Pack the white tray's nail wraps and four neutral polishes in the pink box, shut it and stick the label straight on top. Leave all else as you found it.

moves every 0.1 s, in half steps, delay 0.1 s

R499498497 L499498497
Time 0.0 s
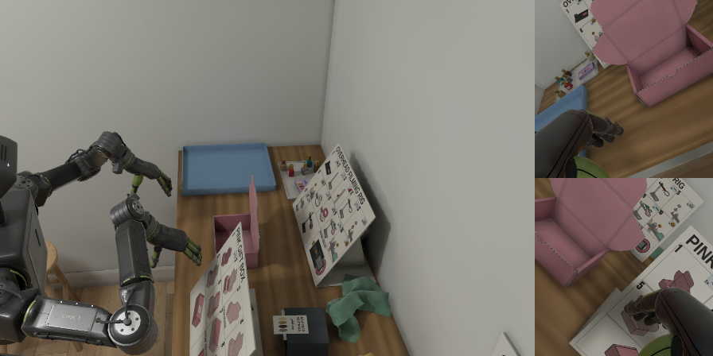C534 R445746507500600500595500530096t515488623i521606624m504606625r487607622l472604602e437723428 L413746582500600500405500469096t515512623i521394624m504394625r487393622l472396602e349744619

R499494497 L499492497
R499482497e500484500 L499480497e500484500
R498464499e500466500 L499466497e498466499
R498452499e500454500 L498452499e500454500
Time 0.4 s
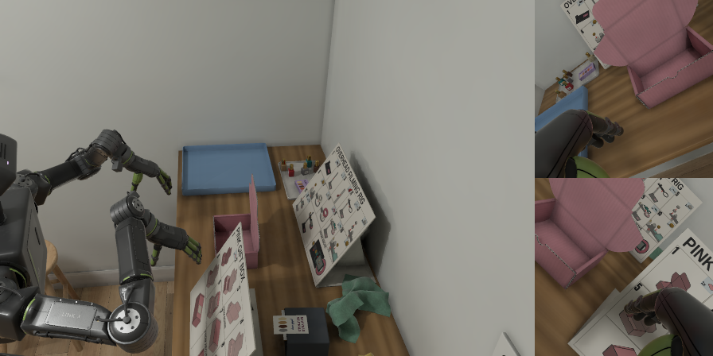C534 R445742507500600500595500530096t515488623i521606624m504606625r487607622l472604602e437719429 L413742582500600500405500469096t515512623i521394624m504394625r487393622l472396602e349740619

R499446497e499452502 L498446499e506454500
R499454497e500460500 L499454497e504460500
R499460497e500464500 L499460497e501462498
R499460497e500460500 L499458497e500460500
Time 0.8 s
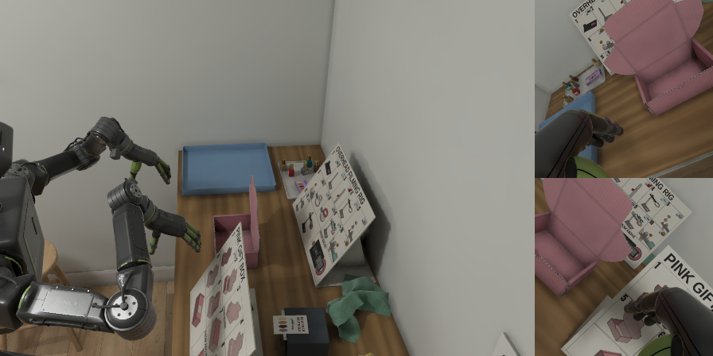C534 R445732507500600499595500530096t515488623i521606624m504606625r487607622l472604602e438710429 L413732582500600500405500469096t515512623i521394624m504394625r487393622l472396602e350731619

R499458497e500460500 L499456497e500460500
R499458497e500460500 L496458499e498460499
R496466499e501464498 L496468499e491464501
R496482499e501480498 L499482497e493478502
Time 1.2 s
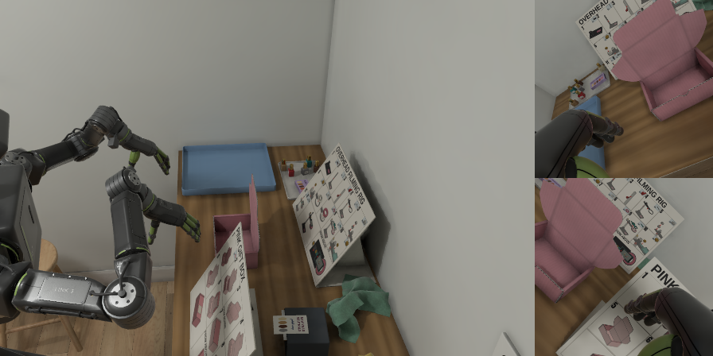C534 R445724507500600500595500530096t515488623i521606624m504606625r487607622l472604602e438701429 L413724582500600500405500469096t515512623i521394624m504394625r487393622l472396602e349722619

R499496497 L499494497
R499500497
hold
hold
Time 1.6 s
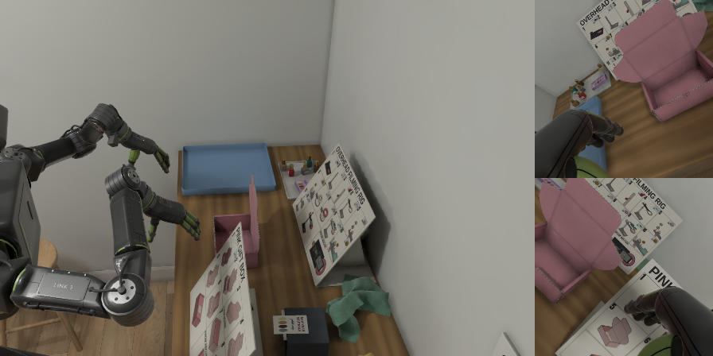C534 R445723507500600500595500530096t515488623i521606624m504606625r487607622l472604602e438700429 L413723582500600500405500469096t515512623i521394624m504394625r487393622l472396602e348721619

L499496497
hold
Li501500500r500513502l500503502
Li502500500m501500500r501546492l502524507
Li502500500m502500500r502561468l506556494
Lr502548450l507560465
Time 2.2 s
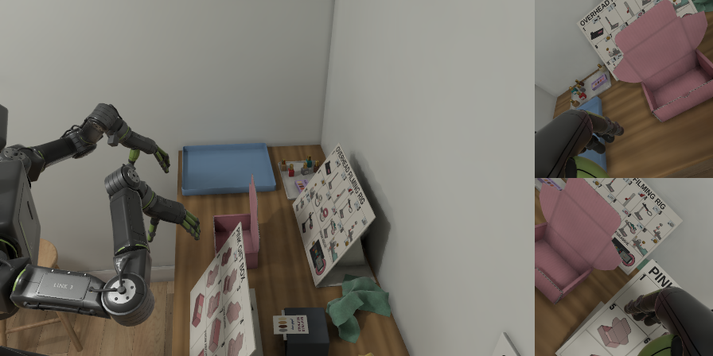C534 R445723507500600500595500530096t515488623i521606624m504606625r487607622l472604602e438700429 L413723582500600500405500469096t515512623i523395624m505394625r488427619l473412609e349721619

Lr502520459l504536454
Ll501508468
Ll500499486
Lr500500495
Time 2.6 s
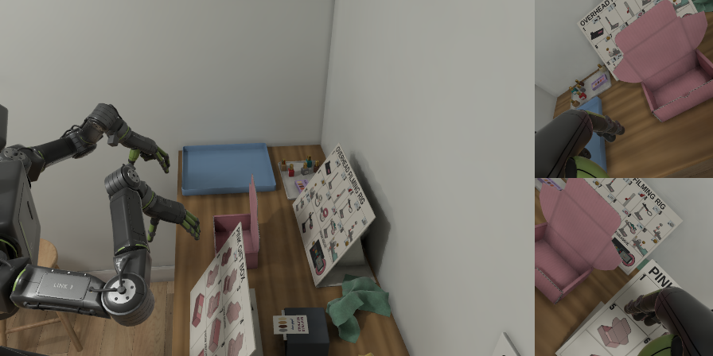C534 R445723507500600500595500530096t515488623i521606624m504606625r487607622l472604602e438700429 L413723582500600500405500469096t515512623i523394624m506394625r490460571l478461564e349721619

Lr500499495l501500497
Ri501500500r500487501l500497502 Lr500500498
Ri502500500m501500500r500460494l502476507 Lr500500499
Ri502500500m502500500r502440468l506444494 Lr500500499
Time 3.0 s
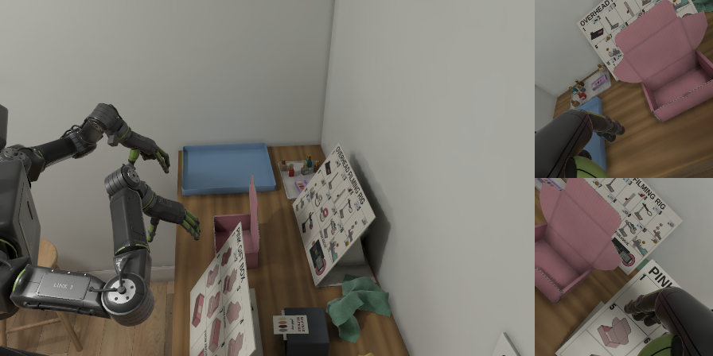C534 R445723507500600500595500530096t515488623i522605624m504606625r487598622l472602604e438700429 L413723582500600500405500469096t515512623i523394624m506394625r490460567l479461560e349721619

Rm502500500r503450451l507440465
Rr503477455l504464454
Rl501492468
Rl500501486
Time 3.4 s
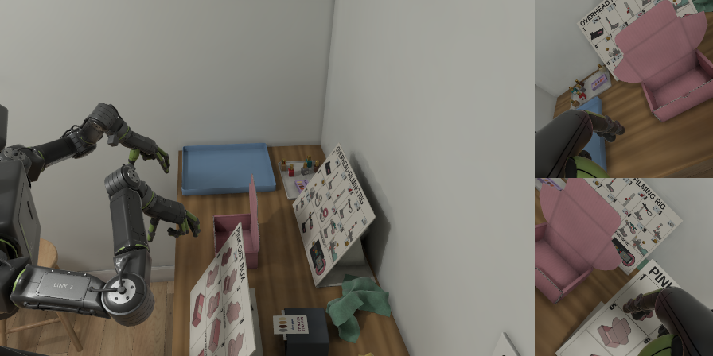C534 R445723507500600500595500530096t515488623i523606624m506606625r490540572l478538568e438700429 L413723582500600500405500469096t515512623i523394624m506394625r490460566l479461560e349721619

Rr500500497
Rl501500497
R496500500503500503500
R491504505506500507500
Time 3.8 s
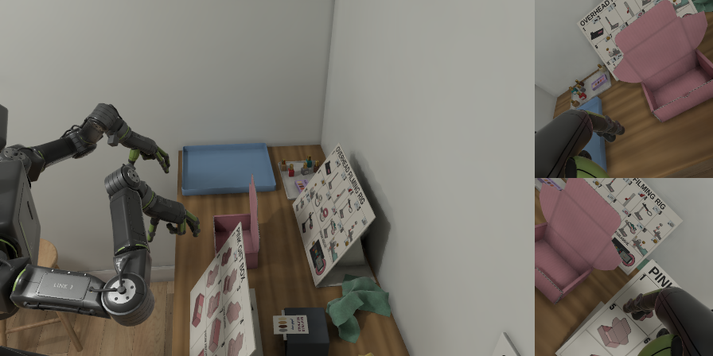C534 R445723507500600500595500530096t515488623i523606624m506606625r490540567l479539560e438701429 L413723582500600500405500469096t515512623i523394624m506394625r490460566l479461560e349721619

R487506510511502511500e500500496
R483506517516502515500e498498493
R477508519519502518500e498502493
R471510523521504523500e499508491
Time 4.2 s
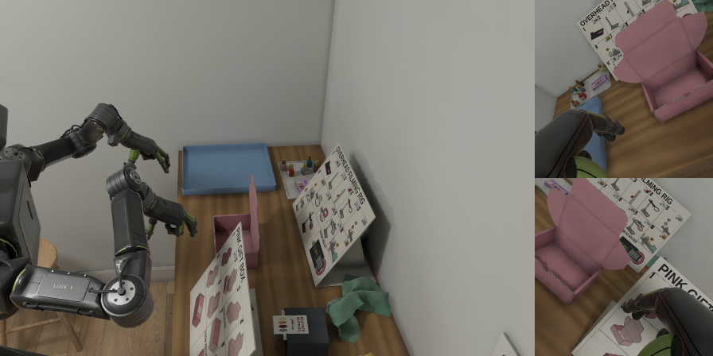C534 R442725511490599509595506530096t515488623i523606624m506606625r490540566l479539560e437701427 L413723582500600500405500469096t515512623i523394624m506394625r490460566l479461560e348721619

R467508528525506529500e498508493
R463504533529508535500e497508490
R459502533531512542500e497508486
R456496536533514547500e497510486
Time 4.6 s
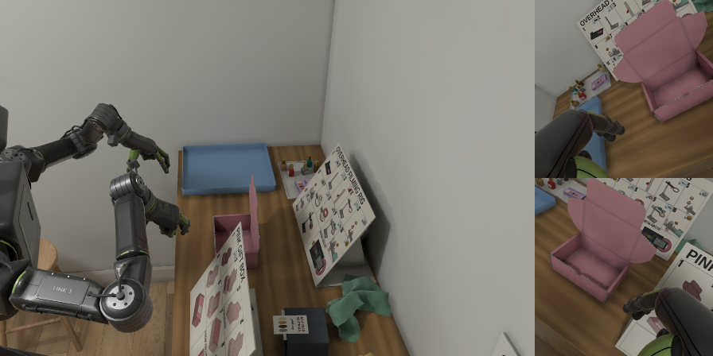C534 R434727519468590529593524527096t515488623i523606624m506606625r490540566l479539560e437703425 L413723582500600500405500469096t515512623i523394624m506394625r490460566l479461560e349721619

R452490539534518554500e497512486
R452480539535522559500e496512488
R455470538536524566500e495512485
R461462538535528574500e495514485
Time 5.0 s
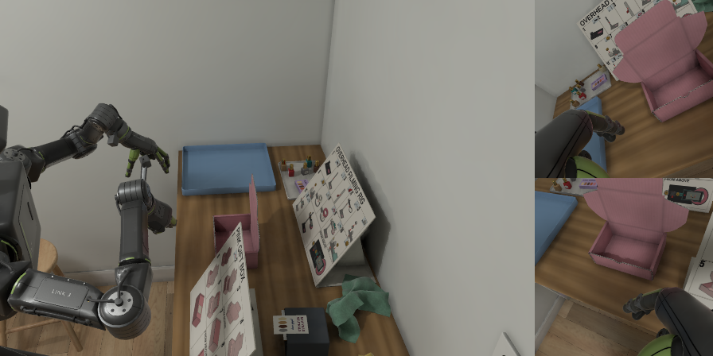C534 R422723529442559555580555524096t515488623i523606624m506606625r490540566l479539560e436705422 L413723582500600500405500469096t515512623i523394624m506394625r490460566l479461560e349721619

R472454538533532580500e495516485
R483446536533536586500e494516487
R498446533530538593500e494520487
R514446529527540599500e496520490
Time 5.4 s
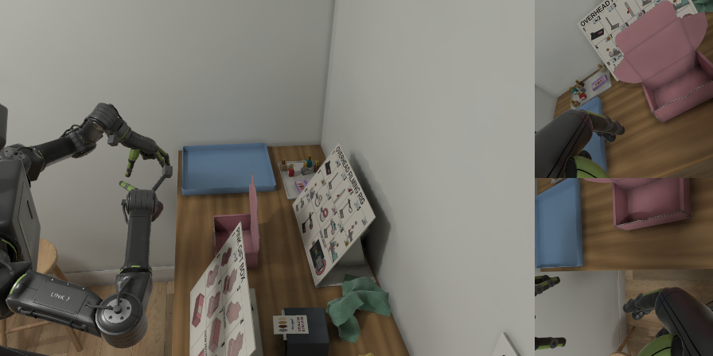C534 R417710539440503580539588526096t515488623i523606624m506606625r490540566l479539560e435708420 L413723582500600500405500469096t515512623i523394624m506394625r490460566l479461560e348721619

R533448526525540605500e496520490
R550454520524540608500e496522494
R566464513524540613500e494522493
R578478503525540615500e494522493
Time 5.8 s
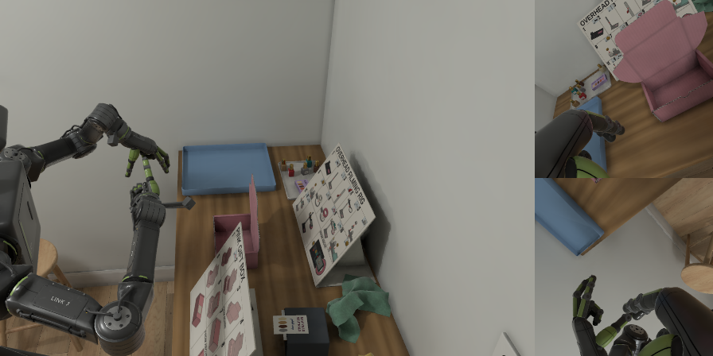C534 R428698545487454588473587541096t515488623i523606624m506606625r490540566l479539560e434712418 L413723582500600500405500469096t515512623i523394624m506394625r490460566l479461560e349721619

R592488491526540618500e495518491
R603498478529538621500
R610500462532540620500
R603498446533538612500
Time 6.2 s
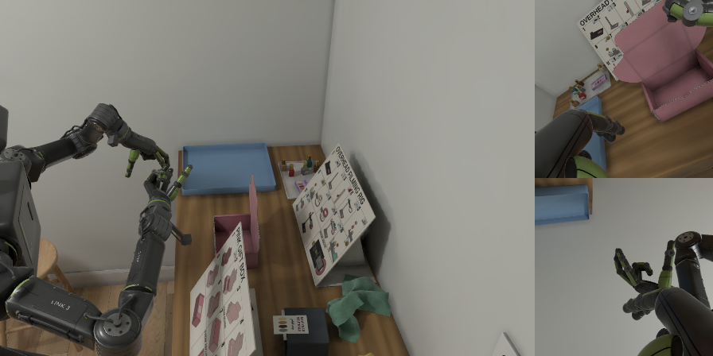C534 R453697542557459572433528569096t515488623i523606624m506606625r490540566l479539560e433714415 L413723582500600500405500469096t515512623i523394624m506394625r490460566l479461560e349721619

R588488436532536594500
R568478432527532578500e490476470
R551468430524526563500
R540464427522524554500
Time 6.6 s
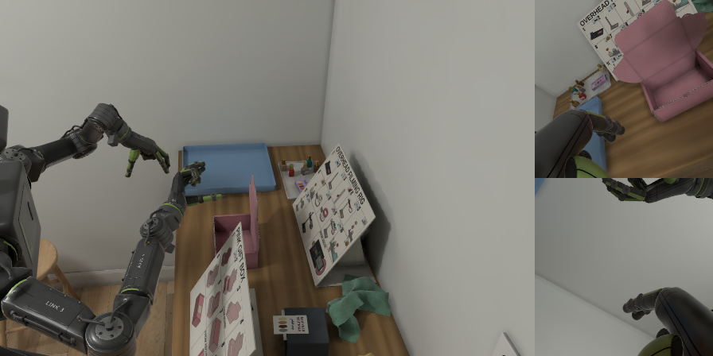C534 R472695527588498547455469584096t515488623i523606624m506606625r490540566l479539560e431709408 L413723582500600500405500469096t515512623i523394624m506394625r490460566l479461560e348721619

R534464425519524550500
R526468422518524548500
R522478418518526548500
R517486414517530550500
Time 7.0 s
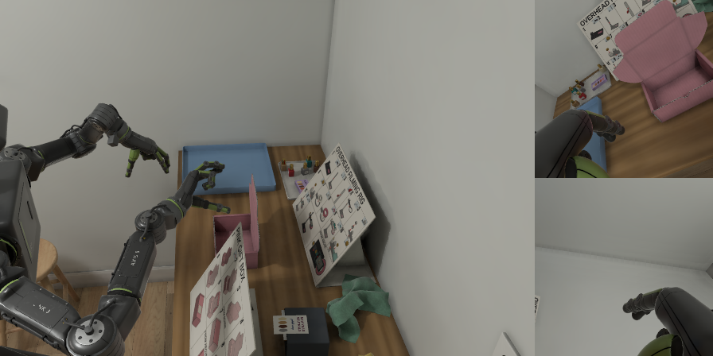C534 R480690510591528532488445583096t515488623i523606624m506606625r490540566l479539560e426700399 L413723582500600500405500469096t515512623i523394624m506394625r490460566l479461560e348721619

R514496411516532552500
R508506410516532552500
R499514411516532552500
R491520415514534551500
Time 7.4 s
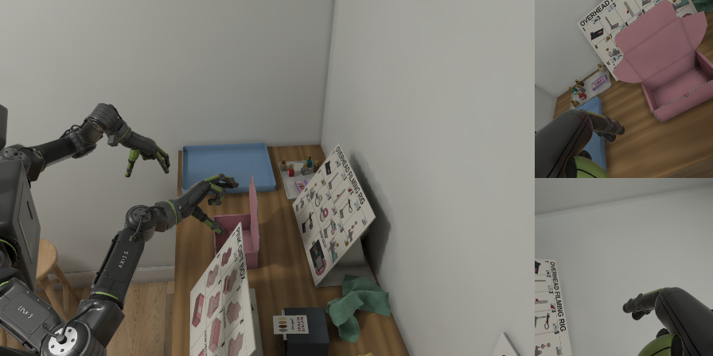C534 R482691490579559517530439573096t515488623i523606624m506606625r490540566l479539560e420696390 L413723582500600500405500469096t515512623i523394624m506394625r490460566l479461560e348721619

R483522418513532548500e469484469
R476522424513530544500e469486470
R472522431512530541500e472490474
R469522438510528540500
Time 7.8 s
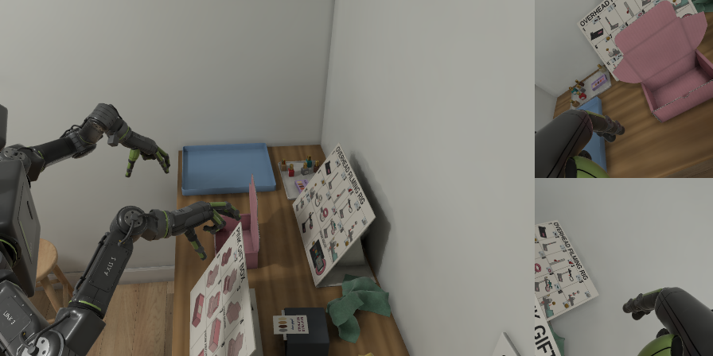C534 R478698472557582508566449555096t515488623i523606624m506606625r490540566l479539560e413693383 L413723582500600500405500469096t515512623i523394624m506394625r490460566l479461560e349721619

R466520446509524536500
R465518454507520531500
R466512461504518527500
R470510467504514523500
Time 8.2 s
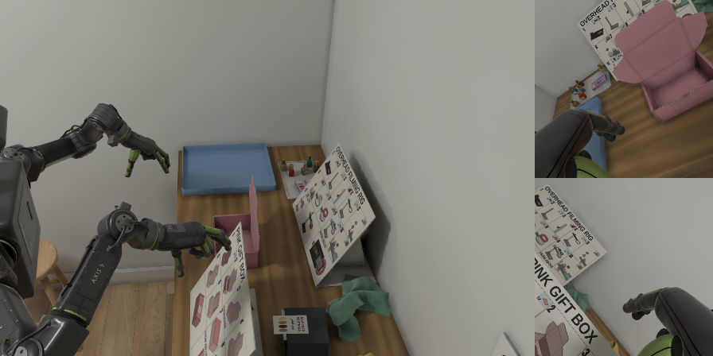C534 R470703460534594506586466539096t515488623i523606624m506606625r490540566l479539560e408693379 L413723582500600500405500469096t515512623i523394624m506394625r490460566l479461560e349721619

R474510474503512519500
R478506480503510514500
R484502487502506512500
R490500492
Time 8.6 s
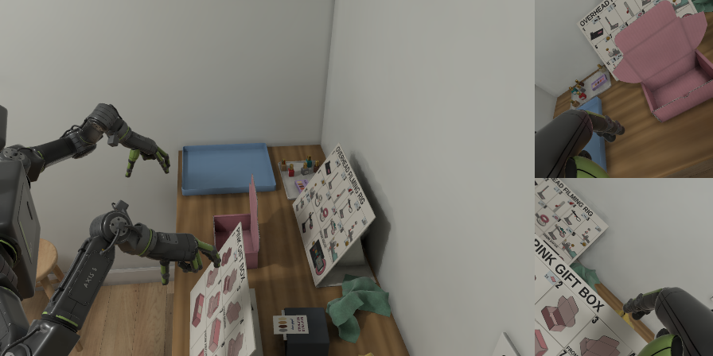C534 R464705455522597506592477530096t515488623i523606624m506606625r490540566l479539560e406693378 L413723582500600500405500469096t515512623i523394624m506394625r490460566l479461560e349721619

hold
R496498499500500500500
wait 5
R496496500
hold
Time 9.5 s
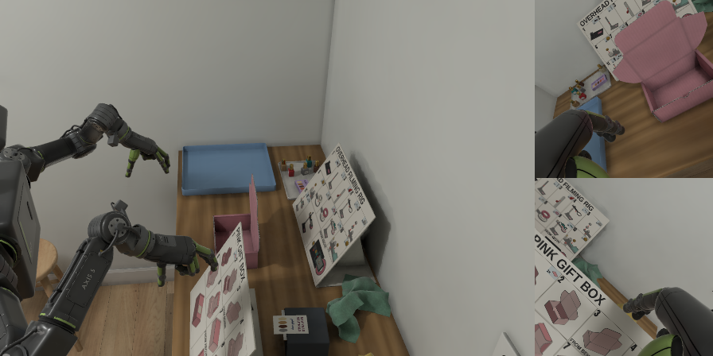C534 R463706454520598506593479530096t515488623i523606624m506606625r490540566l479539560e405693377 L413723582500600500405500469096t515512623i523394624m506394625r490460566l479461560e349721619

hold
hold
B501501499
B503506495
B507514489
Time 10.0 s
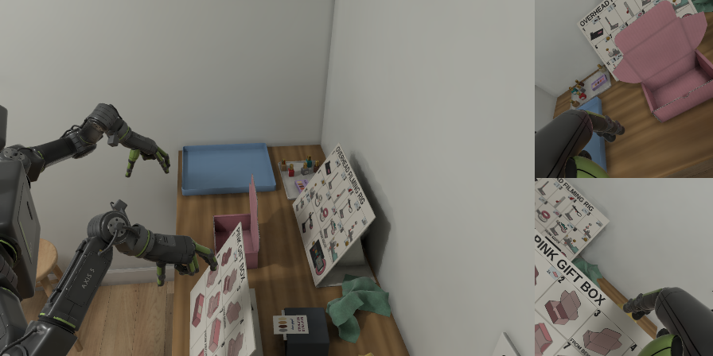C534 R463705454520598506593479530096t515488623i523606624m506606625r490540566l479539560e405693378 L414723582500600500405500470096t515512623i523394624m506394625r490460566l479461560e350721620

B512523482
B516531476
B520538470
B524544465
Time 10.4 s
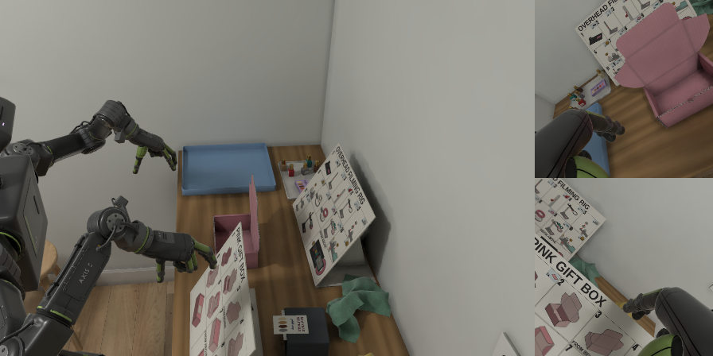C534 R463705458521598505595479524096t515488623i523606624m506606625r490540566l479539560e400693388 L421723589500600500403500475096t515512623i523394624m506394625r490460566l479461560e361721633

B527549461
B529553457
B531556455
B532558453
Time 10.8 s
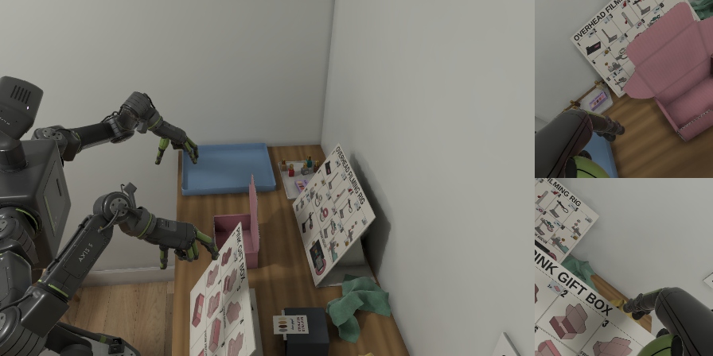C534 R463705467521598502597479512096t515488623i523606624m506606625r490540566l479539560e391693406 L439723602500600500401500488096t515512623i523394624m506394625r490460566l479461560e386721654

B533559453
B533558453
B531557454
B529554457
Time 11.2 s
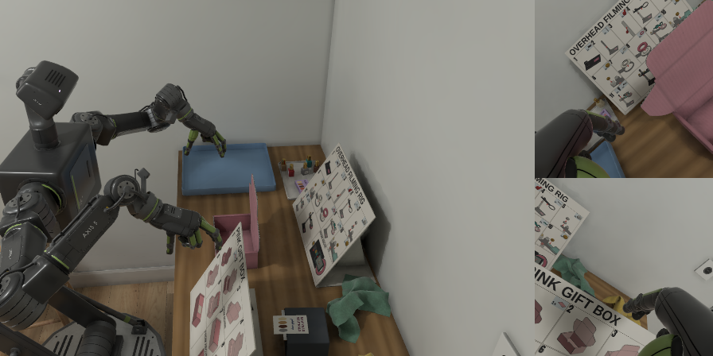C534 R465705478521598499598479497096t515488623i523606624m506606625r490540566l479539560e385693427 L461723615500600500400500502096t515512623i523394624m506394625r490460566l479461560e416721673

B528550460
B525545464
B521539469
B517532474
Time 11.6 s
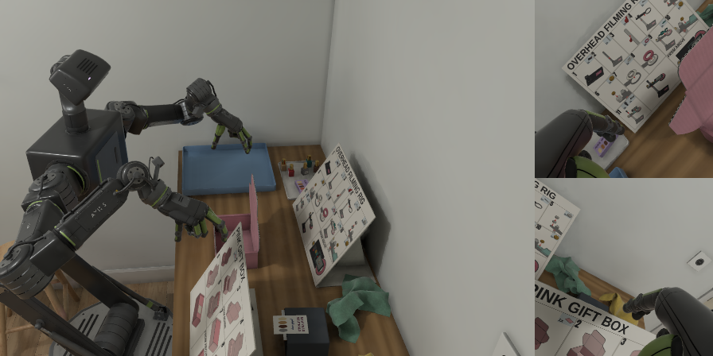C534 R469705486521598496597479486096t515488623i523606624m506606625r490540566l479539560e382693444 L480723623499600500401499514096t515512623i523394624m506394625r490460566l479461560e441721686

B513525480
B509517487
B504508494
hold
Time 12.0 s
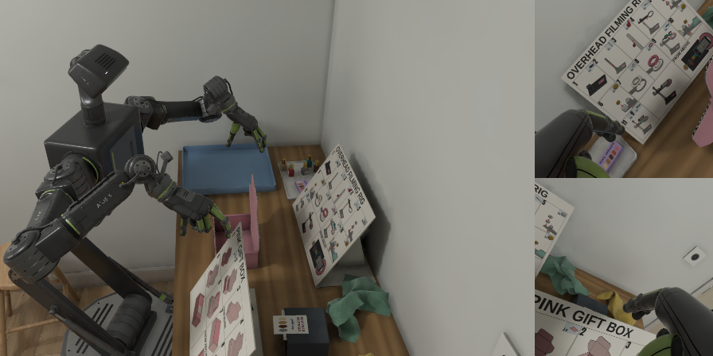C534 R470705490521598495596479481096t515488623i523606624m506606625r490540566l479539560e381693451 L489723626499600500402499520096t515512623i523394624m506394625r490460566l479461560e451721689

hold
hold
hold
hold
